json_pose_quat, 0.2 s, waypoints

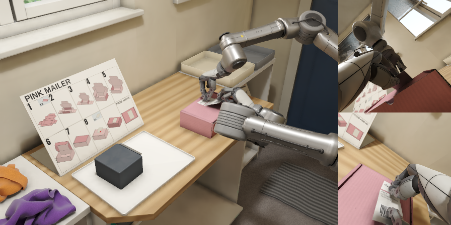R 734 -37 897, -2 0 -100, 98 -17 -2, 0, tips 18 48 134, 26 55 136, 6 53 134, -11 47 60. L 666 -34 908, 90 -6 -44, -44 5 -90, 2, tips 17 -43 134, 25 -61 138, 7 -60 135, -11 -46 60. Base. Camera 169 1100 1591, 48 -71 -52, -83 -56 0
{"right": {"position": [0.734, -0.037, 0.897], "rotation": [0.008, -0.766, -0.643, 0.007], "gripper": 0.000, "thumb": [0.018, 0.048, 0.134], "index": [0.026, 0.055, 0.136], "middle": [0.006, 0.053, 0.134], "ring": [-0.011, 0.047, 0.060]}, "left": {"position": [0.666, -0.034, 0.908], "rotation": [0.364, -0.573, 0.626, -0.383], "gripper": 0.002, "thumb": [0.017, -0.043, 0.134], "index": [0.025, -0.061, 0.138], "middle": [0.007, -0.060, 0.135], "ring": [-0.011, -0.046, 0.060]}, "base": [0.000, 0.000, 0.000]}

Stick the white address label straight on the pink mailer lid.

{"right": {"position": [0.735, -0.037, 0.897], "thumb": [0.019, 0.059, 0.129], "index": [0.024, 0.047, 0.133], "middle": [0.006, 0.050, 0.132], "ring": [-0.011, 0.046, 0.060]}, "left": {"gripper": 0.005, "thumb": [0.017, -0.042, 0.135], "index": [0.025, -0.063, 0.138], "middle": [0.008, -0.062, 0.135], "ring": [-0.011, -0.047, 0.061]}}
